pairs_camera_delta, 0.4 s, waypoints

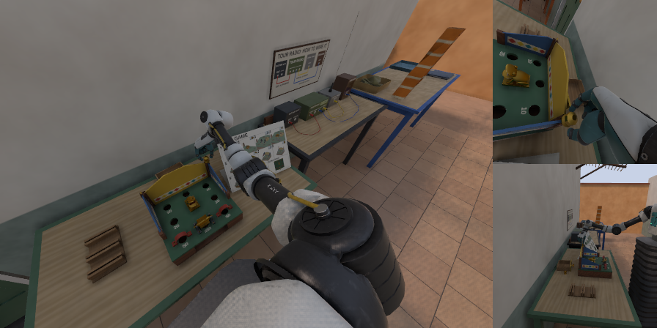R -202 -34 822, 1 69 72, -100 6 -5, 18, tips 8 24 125, 24 68 126, 7 45 69, -10 42 62, -22 41 56. Base. Head -46 46. Camera 784, 0 -69 -72

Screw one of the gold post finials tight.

position x=+0 y=+0 z=+0 rotation rx=-0.4 ry=-0.4 rz=+0.4 grip=-18 thumb thumb_x=-2 thumb_y=+17 thumb_z=-1 index index_x=+3 index_y=-16 index_z=-3 middle middle_x=+0 middle_y=+0 middle_z=-1 ring ring_x=+0 ring_y=+0 ring_z=+0 little little_x=+1 little_y=+0 little_z=-1 | base forward=+0 left=+0 turn_left=+0.0
